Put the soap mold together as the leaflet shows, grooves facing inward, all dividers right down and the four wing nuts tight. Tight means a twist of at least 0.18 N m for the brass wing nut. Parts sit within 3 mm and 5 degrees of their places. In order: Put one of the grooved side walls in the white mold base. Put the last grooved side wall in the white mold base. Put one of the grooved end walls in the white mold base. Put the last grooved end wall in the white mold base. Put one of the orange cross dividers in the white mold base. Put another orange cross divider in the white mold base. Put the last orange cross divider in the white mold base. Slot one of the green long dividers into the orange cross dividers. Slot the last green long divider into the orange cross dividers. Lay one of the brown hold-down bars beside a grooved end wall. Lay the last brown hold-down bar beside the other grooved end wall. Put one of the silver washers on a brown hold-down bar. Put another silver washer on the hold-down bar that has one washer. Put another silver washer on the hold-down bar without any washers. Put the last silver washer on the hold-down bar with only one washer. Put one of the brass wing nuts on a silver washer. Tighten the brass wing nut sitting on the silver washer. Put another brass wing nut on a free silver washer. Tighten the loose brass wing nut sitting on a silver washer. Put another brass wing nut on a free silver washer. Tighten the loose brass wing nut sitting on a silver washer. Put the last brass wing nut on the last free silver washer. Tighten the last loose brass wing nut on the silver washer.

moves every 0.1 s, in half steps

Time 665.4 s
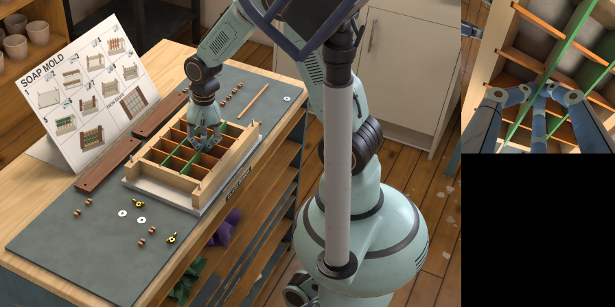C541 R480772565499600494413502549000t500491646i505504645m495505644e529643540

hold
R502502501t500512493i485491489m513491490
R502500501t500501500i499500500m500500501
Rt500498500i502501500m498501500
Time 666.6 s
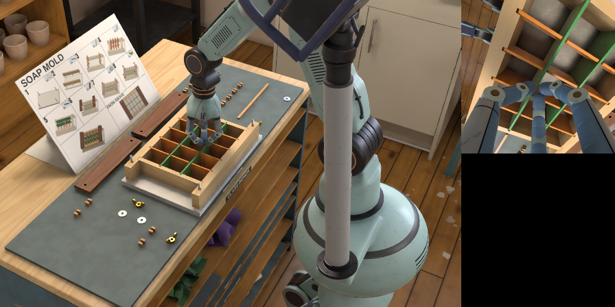C541 R480766565499600494413502549007t500487646i509506646m492506645e532641538

Ri502501501
R497498501t500493500i507504500m492503501
R489496513t500482500i517509500m483509501
R479494529t500474500i526514500m474515500
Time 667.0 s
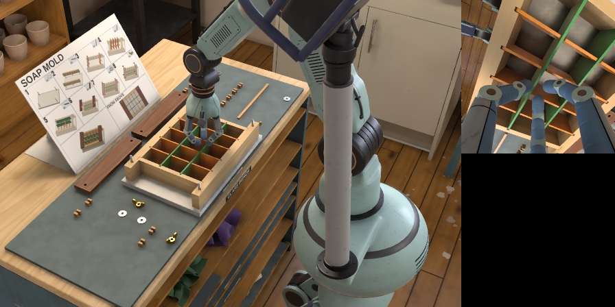C541 R479766567499600494413502549024t500479646i517510646m483510646e531642538

R462490554502498501500t500470500i528515500m473516500
R446486576i519511500
R437486590503500499500
R433490593504500499500
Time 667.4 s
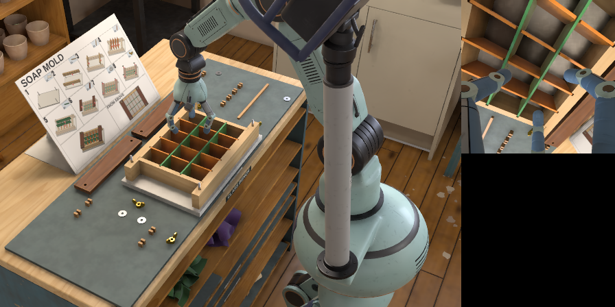C541 R469763582499600495413502549083t500450646i543524647m457525647e525647545

R431494594504498501500
R431498592504498501500
R433506593
R433514593504500501500
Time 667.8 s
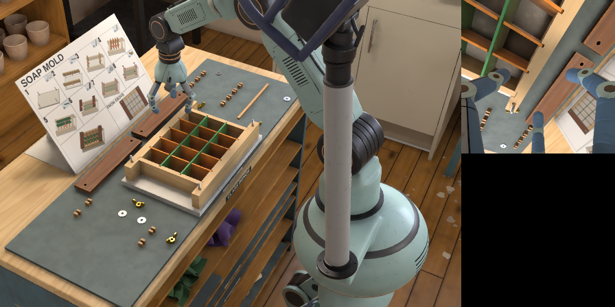C541 R454762602500600497412501548085t500449646i544525647m456525646e514660557

R437532588506498502500
R446546576
R463552551
R480550527
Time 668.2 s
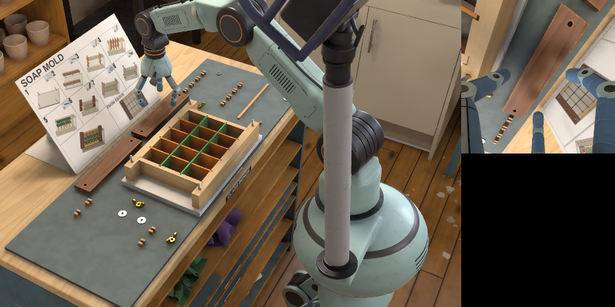C541 R443771619500600498412501547085t500449646i544525647m456525646e505678567

R492536512
R497522503502500501500
hold
hold
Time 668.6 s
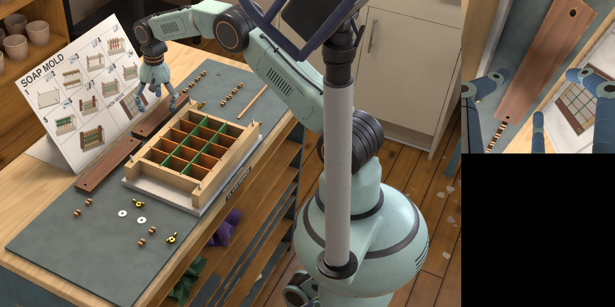C541 R442776620499600499412500547085t500449646i544525647m456525646e503682569

hold
R500512500
R502524501
R500532500
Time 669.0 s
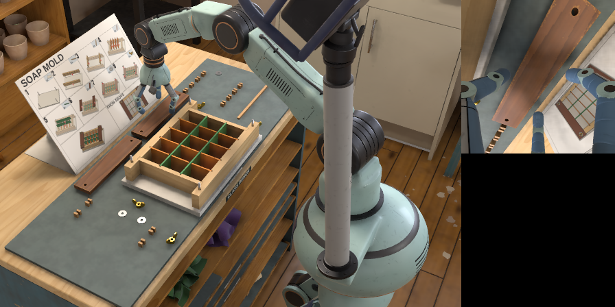C541 R442779620499600499412500547085t500449646i544525647m456525646e503682569

R500534500
R500528500
R500518500
hold
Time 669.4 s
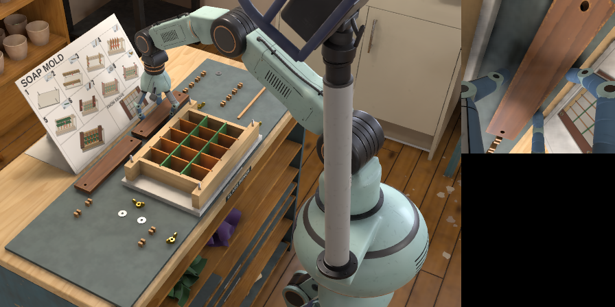C541 R442784620499600499412500547085t500449646i544525647m456525646e502685570

hold
hold
Rt500512500i490494500m510494500
hold
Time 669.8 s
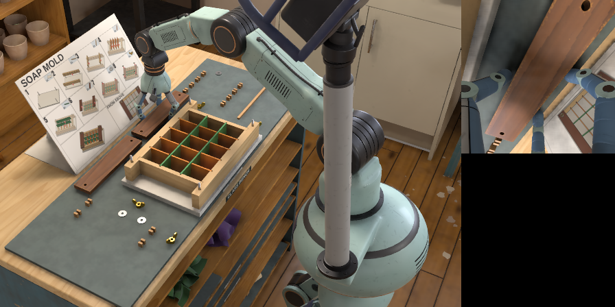C541 R442785620499600499412500547081t500452647i542524647m458524646e502685570

Rt500512500i490494500m510494500
Rt500502500i499498500m501498500
Rt500506499i495495499m504495499
R500502500t500511497i490491497m509492497
Rt500513497i488490496m511490497
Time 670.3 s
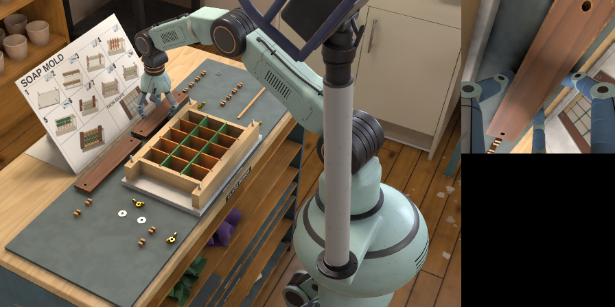C541 R442785620499600499412500547066t500456647i533521646m467522646e502685570

Rt500513497i491491497
Rt500512498i495491498m506491498
Ri498491499m503491499
hold
R500496500i499489499m502490499
R500488500
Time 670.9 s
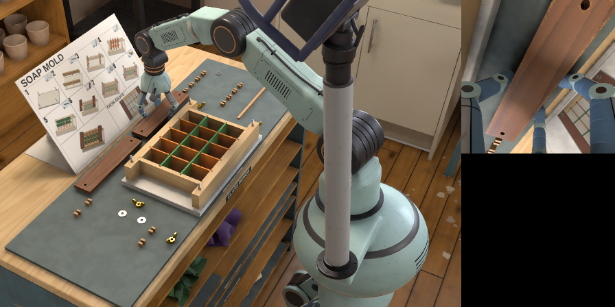C541 R442784620499600499412500547062t500455647i531520646m470520646e502685570

R500478500
R500468500i499491498m500490498
R500470500
R500482500i500491499
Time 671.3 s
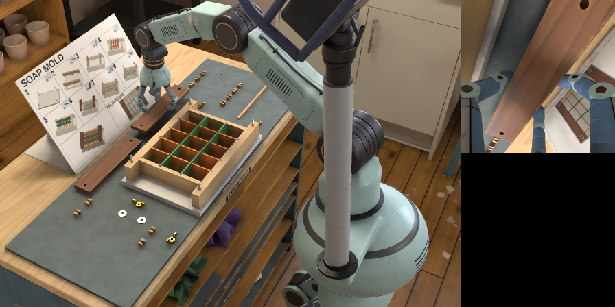C541 R442779620499600499412499547063t500454647i530519645m469519645e503683569

hold
R500500500t500514497i501490499m499490499
hold
R503492499
R504476499500502500500
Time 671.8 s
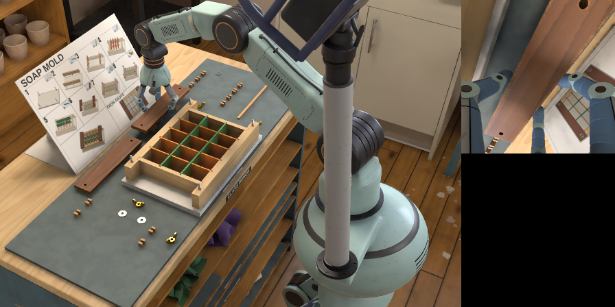C541 R442778620499600499412500547063t500454647i531518646m469519645e503682569

R514450496500514500500
R531426490500530500500
R550416484500544500500
R567422479500558500500
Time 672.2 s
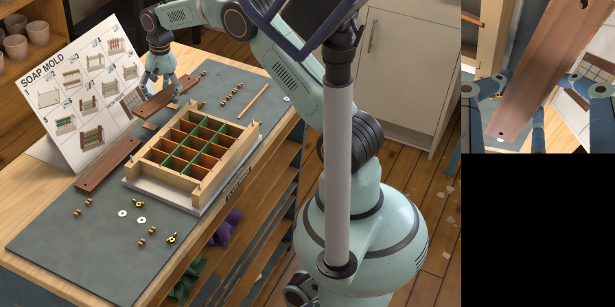C541 R448764618498600500423499564063t500454647i531518646m469518645e510670565

R574438477498566499500
R576450478498568499500
R576462478498568499500
R576470476498570499500
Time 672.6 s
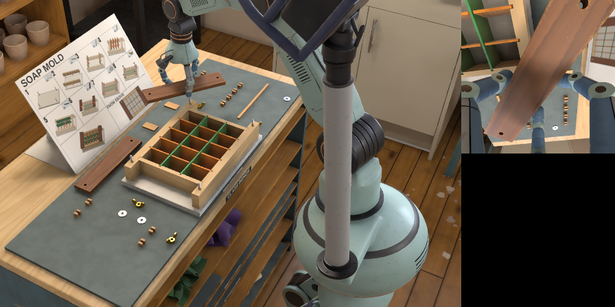C541 R465753613497600500464499593063t500454647i531518646m469518645e522655557

R576480476496568499500
R576488476496568499500
R574502477498568499500
R574518477499566497500
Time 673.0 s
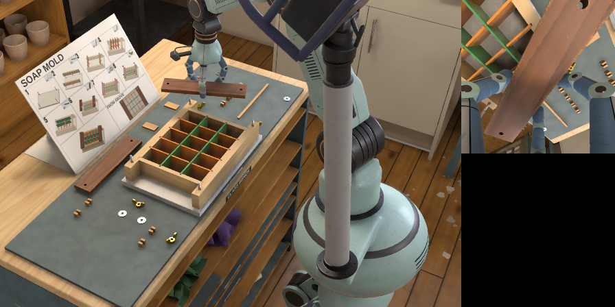C541 R481751608497600500516501599063t500453647i531518646m469518645e532646551

R564532480497556497500
R545542486498540499500
R524542492498522499500
R510532497500510500500
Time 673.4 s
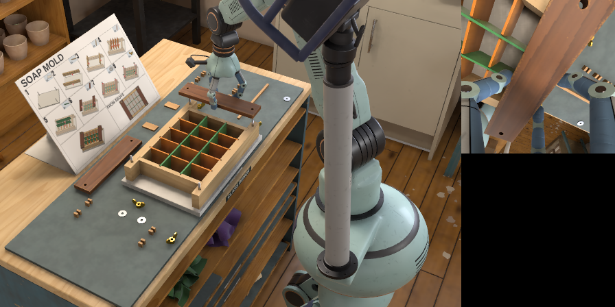C541 R492759604497600499546502589063t500453647i531518646m469518645e535644550

R504520499
R503512499
R500506500
hold
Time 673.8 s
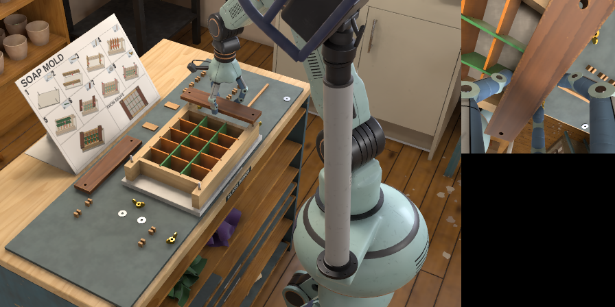C541 R492762604497600499548502588063t500453647i531518646m469518645e534645551

hold
hold
R502502501
R502506501
R502508501
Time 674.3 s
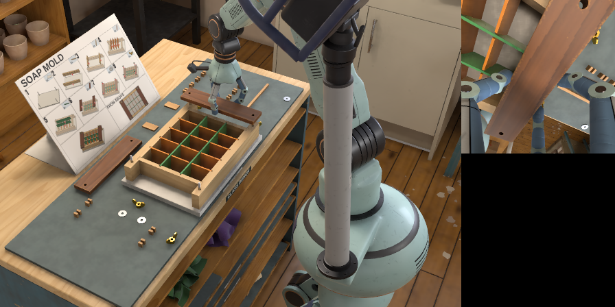C541 R492763604497600500547502588063t500453647i531518646m469518645e534645551

R500510500
R500510500
R500508500
R500506500
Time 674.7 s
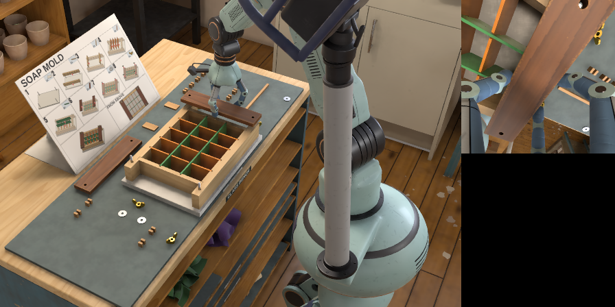C541 R492765604497600500547502588063t500453647i531518646m469518645e533646552

hold
hold
hold
R500510500
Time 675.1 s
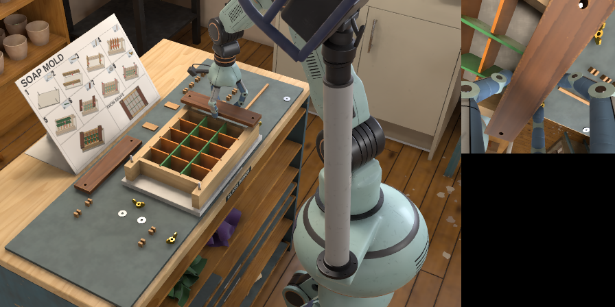C541 R492766604497600500547502588063t500453647i531518646m469518645e533646553

R501520498503500499500
R501520498
R500512500
R500506500
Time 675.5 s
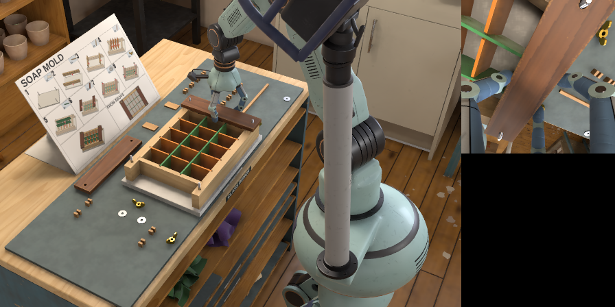C541 R492769604498600501547500588063t500453647i531518646m469518645e532647554

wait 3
Rt500508499i500496500m500496500
Rt500501500i499500500m501500500
Rt500498500i502501500m498501500
Rt500496500i504502500m496502500
Rt500492500i513506500m488506500
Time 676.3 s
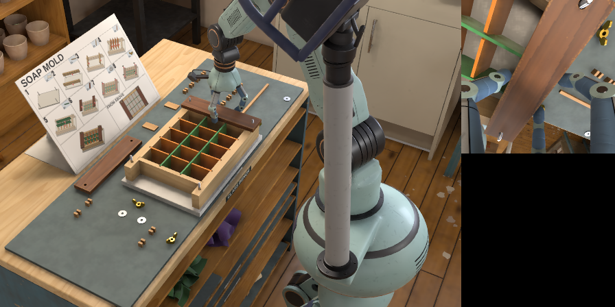C541 R492769604498600501547501588068t500451647i532520646m467520646e532647554

Ri513506501m487506501
Rt500499500i509504501m491504501
Rt500504499m497501500
R500490500t500504500
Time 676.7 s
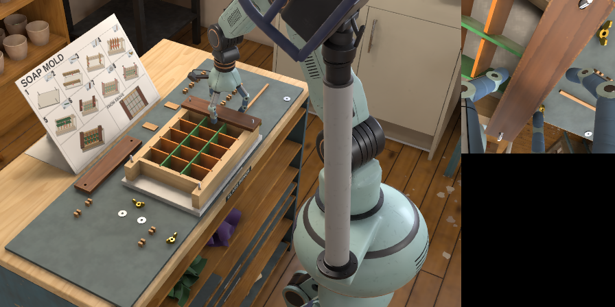C541 R492769604498600501547501588086t500448646i544525647m456525646e532647554

R500472500
R491452495500496500500
R473436486500486500500
R444438472500468500500
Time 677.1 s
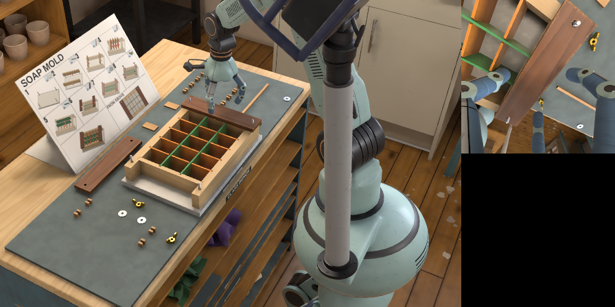C541 R488758602497600501540500592085t500449647i544525647m456525646e534644549

R413454457500452500500
R394474446501442498500
R387492441501438498500
R387504441500436500500
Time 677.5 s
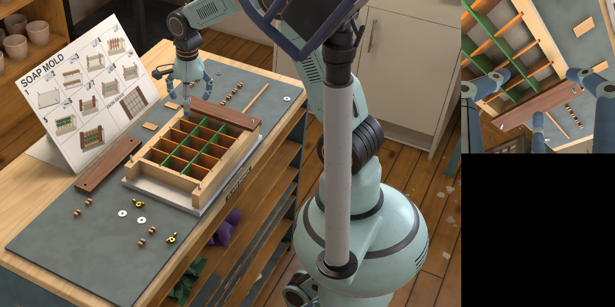C541 R465753590499600501497499600085t500449647i544525647m456525646e527646546

R387510441497436501500
R387518441497436501500
R387526441500438500500
R389532442500438500500
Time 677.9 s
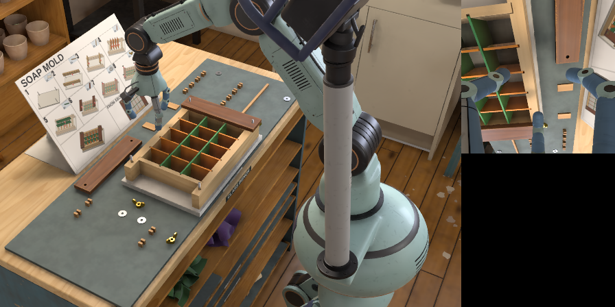C541 R441757578500600500451500587085t500449647i544525647m456525646e513655545

R391538443499440502500
R395546444499440502500
R400554448499442502500
R416558456499452502500
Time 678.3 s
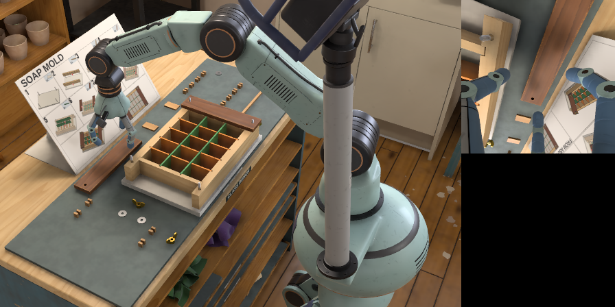C541 R418767566500600499418501558085t500449647i544525647m456525646e496670542

R441558469499466502500
R465546484499482504500
R485530495499492504500
R496514501
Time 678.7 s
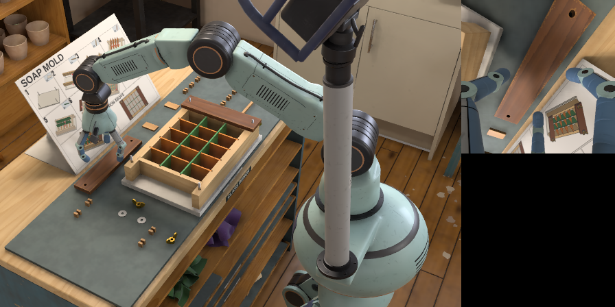C541 R411776562499600499412500547085t500449647i544525647m456525646e489680541

hold
R502502501
hold
hold
hold
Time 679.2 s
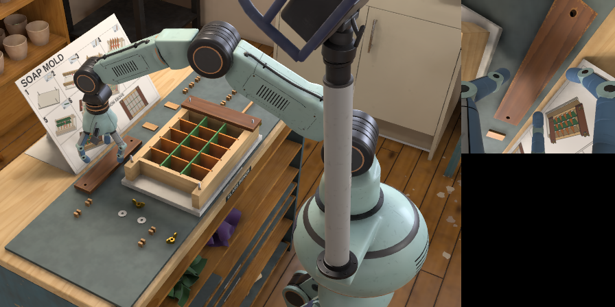C541 R412776562499600499412499547085t500449647i544525647m456525646e489680541

R500512500
R500524500
R498532499
R498532499
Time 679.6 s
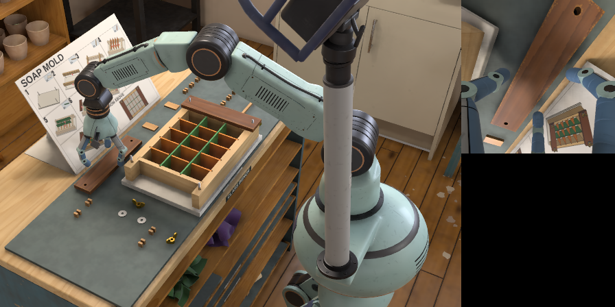C541 R412780562499600499412500547085t500449647i544525647m456525646e488683542

R500526500
R500518500
hold
R500502500
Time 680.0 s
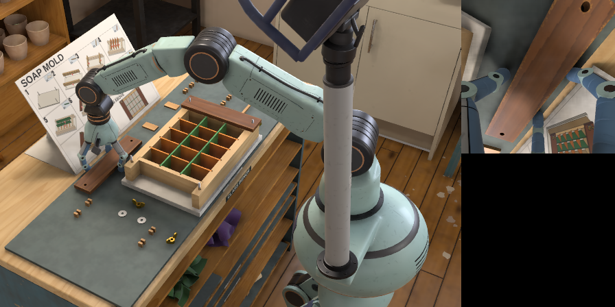C541 R411785562499600499412500547085t500449647i544525647m456525646e487685542

hold
hold
Rt500512500i490494500m511494501
hold
Rt500512499i490494499m510494500
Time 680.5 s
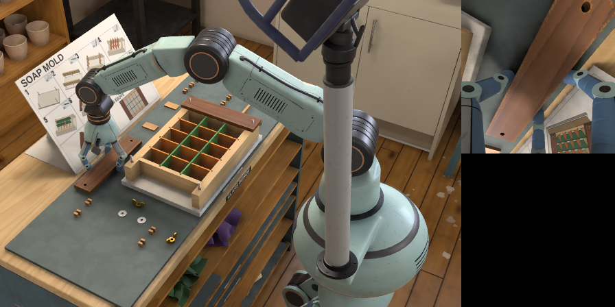C541 R411785562499600499412499547071t500456647i538522647m464522647e487685542

Rt500502499i499499499m501499499
Rt500506498i496496498m504495498
Rt500511498i491492498m510492497
Rt500514497i488490497m512490496
Rm510491497
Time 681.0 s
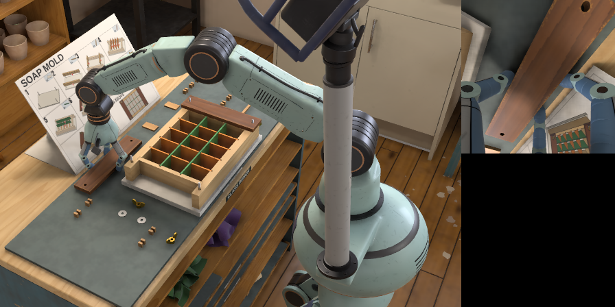C541 R411785562499600499412499547062t500456646i531521646m471521645e487685542

Ri493490498m506490498
Ri497490499m503490499
hold
Ri498489499m502489499
hold
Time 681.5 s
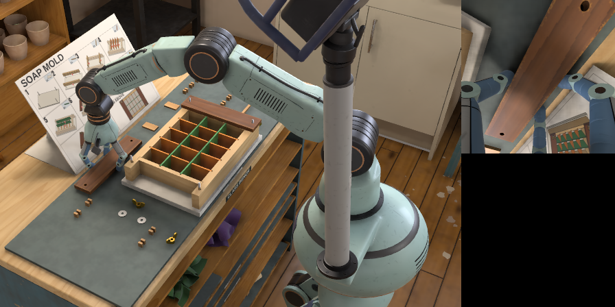C541 R411785562499600499412499547061t500455646i530520646m471520645e487685542

R502496501
R502490501i499490498m501489498
R500478500
R500468500i492493497m508493497
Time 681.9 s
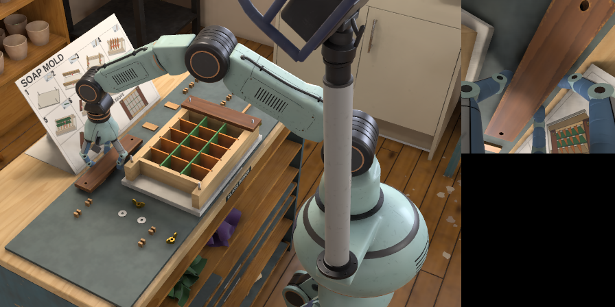C541 R412782562499600499412499547061t500454646i530519646m471519645e488683542

R500470500
R500484500
hold
Ri498492499m503491499
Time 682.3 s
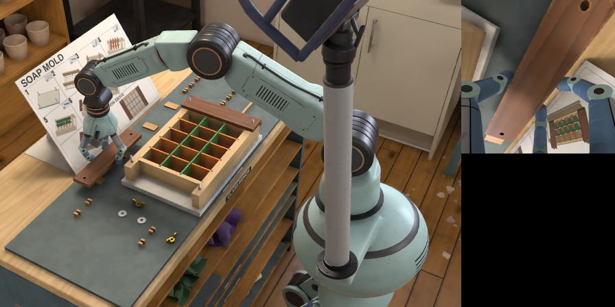C541 R412778562499600499412499547057t500455646i526520645m475520645e489681542

hold
R501490498
R503476499500498500500
R512452491500488500500i498491498m502490498
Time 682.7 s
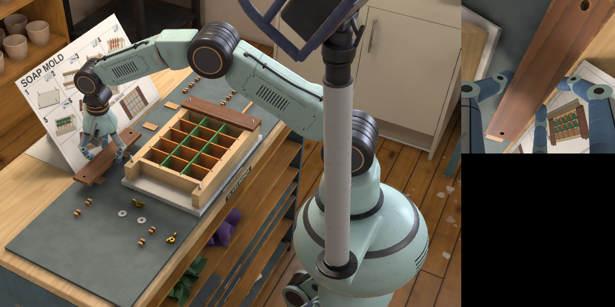C541 R412776562499600499411499546058t500455646i527520645m474520645e489680541

R527428482501472498500
R544418471501454498500
R556424460500442500500
R563436454500434500500
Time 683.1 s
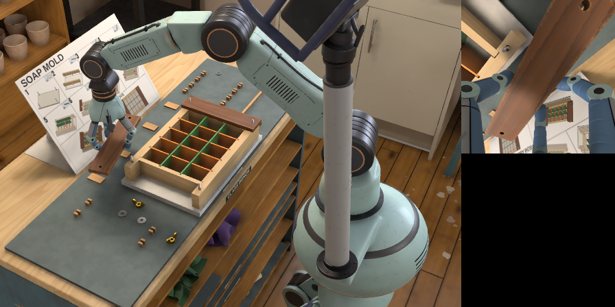C541 R420760556499600499401499517058t500455646i526520645m474520645e499665537

R567448454501432498500i499491499m501490498
R567462456499432497500
R565472455499432497500
R565480455499432497500
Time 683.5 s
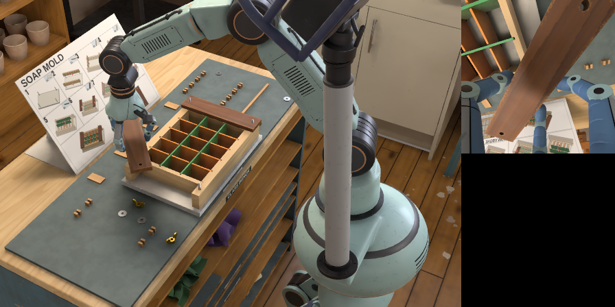C541 R435751546499600500406499466058t500455646i527520645m474519645e512652532

R565488455499432497500i500490499
R565502455498432499500
R566520457500432500500
R556534462501442498500m500489499
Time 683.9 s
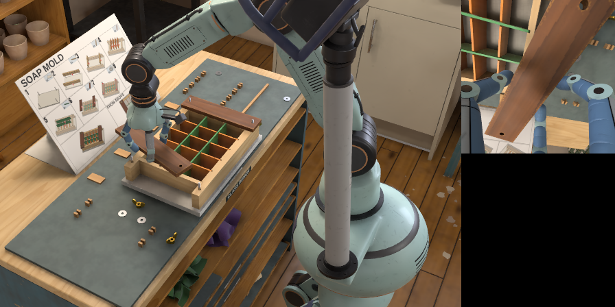C541 R449752537499600499435499424058t500455646i527519645m474519645e522644528

R539542473499462497500
R520542486498478499500
R510532495500490500500
R505520498i495494498m505493498
